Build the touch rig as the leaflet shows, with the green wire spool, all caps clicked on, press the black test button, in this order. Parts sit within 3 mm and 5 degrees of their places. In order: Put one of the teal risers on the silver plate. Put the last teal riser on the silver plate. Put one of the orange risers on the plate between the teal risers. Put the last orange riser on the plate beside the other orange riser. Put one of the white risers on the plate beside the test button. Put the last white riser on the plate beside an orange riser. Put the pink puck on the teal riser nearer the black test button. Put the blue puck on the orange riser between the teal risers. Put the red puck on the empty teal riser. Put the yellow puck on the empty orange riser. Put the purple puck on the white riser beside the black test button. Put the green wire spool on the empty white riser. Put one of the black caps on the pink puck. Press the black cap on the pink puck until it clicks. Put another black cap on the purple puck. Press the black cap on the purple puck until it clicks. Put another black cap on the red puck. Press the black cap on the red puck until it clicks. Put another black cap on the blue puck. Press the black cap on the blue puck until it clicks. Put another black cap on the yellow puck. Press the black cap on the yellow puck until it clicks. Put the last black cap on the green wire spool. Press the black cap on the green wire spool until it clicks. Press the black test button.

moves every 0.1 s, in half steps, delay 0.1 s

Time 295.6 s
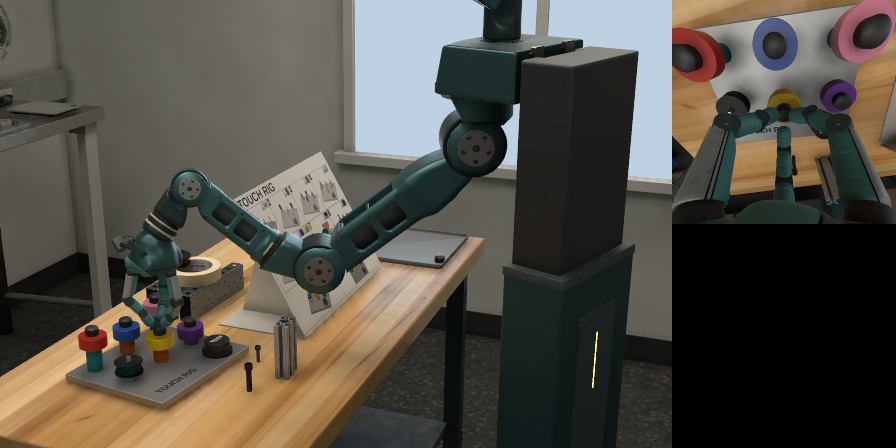C518 R415668638500600500592500540013t500485651i512507650m487507651e487646644

Rt500502501i499500502m501500502
R500502500t500503501i497499501m503499501
R500506498t500502500m504498500
R500512500t500504498i495497497m505497497
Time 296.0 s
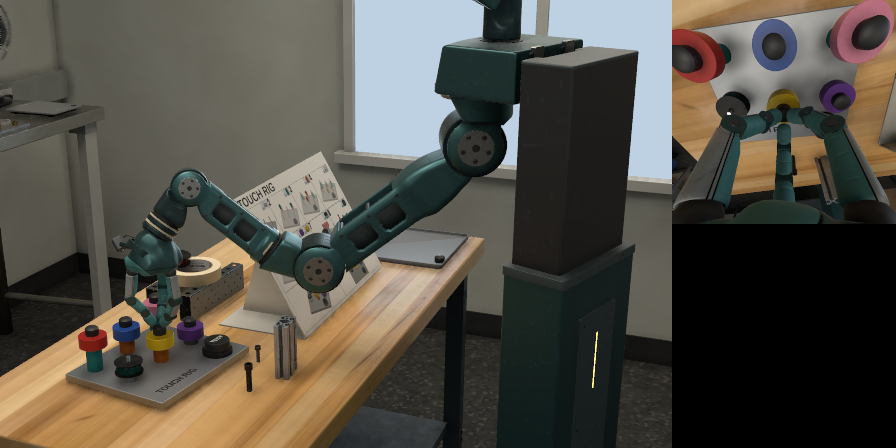C518 R415669638500600500592500540008t500489653i511506653m488507653e487646645

R500516500t500501500i499499500m502499500
R500518500
R500522500t500499501
hold
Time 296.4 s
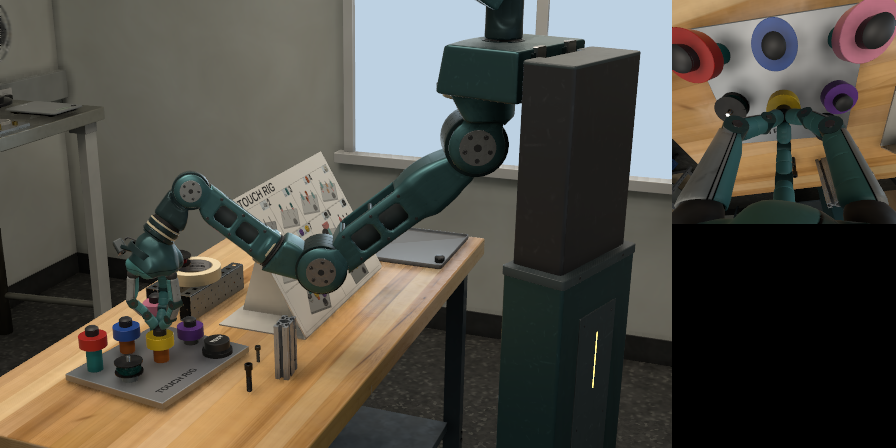C518 R416670638499600500592501540005t500490652i510506652m490506652e488646644

Rt500499500
hold
Rm502499500
R500518500t500497500i502501500m499500501
R500500502t500491500i508505500m493504501
R500474506500502500500t500486500i515508500m487508501
R501436522500506504500t500489500i512507500m488507500
